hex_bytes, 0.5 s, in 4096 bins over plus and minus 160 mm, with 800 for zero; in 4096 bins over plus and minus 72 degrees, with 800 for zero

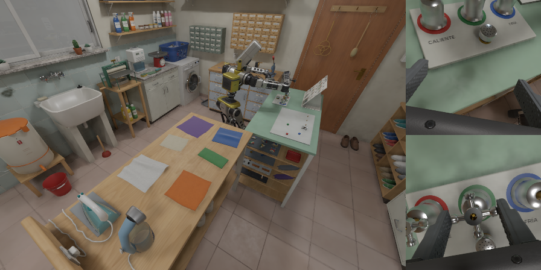R 979 833 1836, 25 95 -16, -53 0 -85, 58. L 872 845 2015, 34 63 -70, -90 0 -43, 110. Base. Camera 1797, 0 63 78, 100 -1 0

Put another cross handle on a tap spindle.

7E77FC86D8048007F2864800800800800800800000800800800
